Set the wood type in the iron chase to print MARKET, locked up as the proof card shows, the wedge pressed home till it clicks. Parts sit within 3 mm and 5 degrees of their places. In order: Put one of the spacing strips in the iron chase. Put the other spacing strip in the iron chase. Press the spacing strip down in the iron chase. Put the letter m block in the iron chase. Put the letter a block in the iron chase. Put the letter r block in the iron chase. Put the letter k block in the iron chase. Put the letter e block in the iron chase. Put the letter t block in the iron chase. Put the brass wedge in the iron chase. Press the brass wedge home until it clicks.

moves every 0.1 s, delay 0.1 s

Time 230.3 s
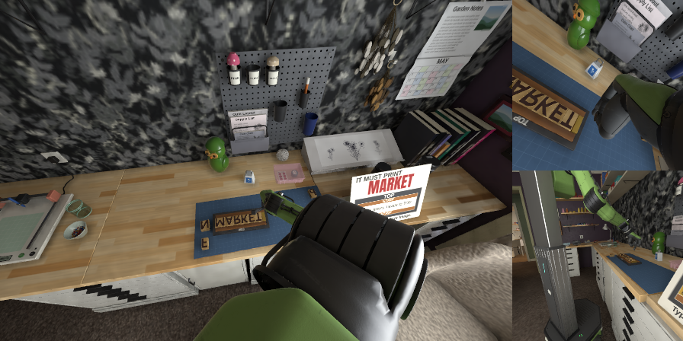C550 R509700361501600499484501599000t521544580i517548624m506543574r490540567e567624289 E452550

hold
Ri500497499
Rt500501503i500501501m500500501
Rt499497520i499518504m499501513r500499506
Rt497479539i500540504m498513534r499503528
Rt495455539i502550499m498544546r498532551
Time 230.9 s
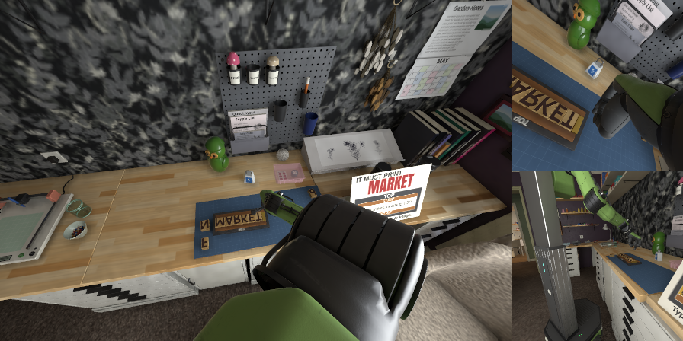C550 R509700361501600499484501599000t520540602i516566628m505545591r490538577e567624289 E452550

Rt496451523i505537497m499554535r498560547
Rt498465505i504521496m500546515r499557524
Rt499483498i502508498m500524502r499537503
Rt499493498m500511499r500515498
Rr500507499
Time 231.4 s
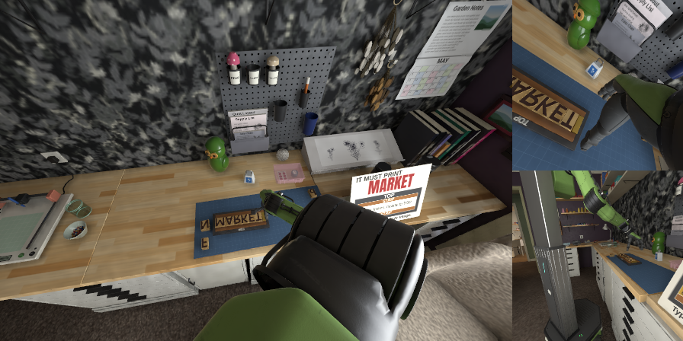C550 R509700361501600499484501599096t515489623i521605624m504604625r488604622e567624289 E452550

Rm500502500
hold
hold
hold
hold
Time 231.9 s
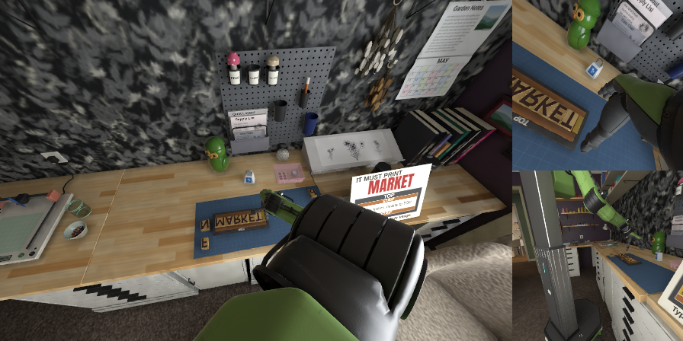C550 R509700361501600499484501599096t515488623i521605624m504607625r488607622e567624289 E452550

hold
hold
hold
hold
hold
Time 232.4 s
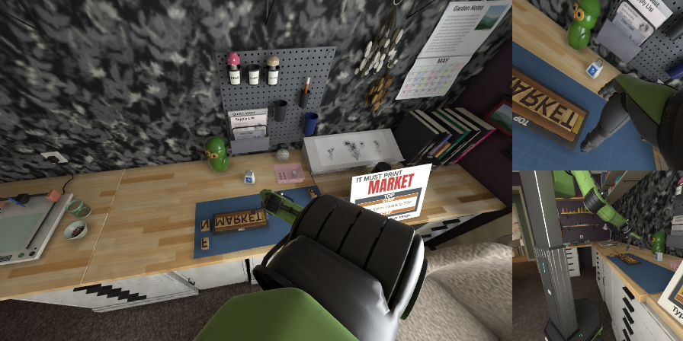C550 R509700361501600500484501599096t515488623i521605624m504607625r488607622e567624289 E452550

done
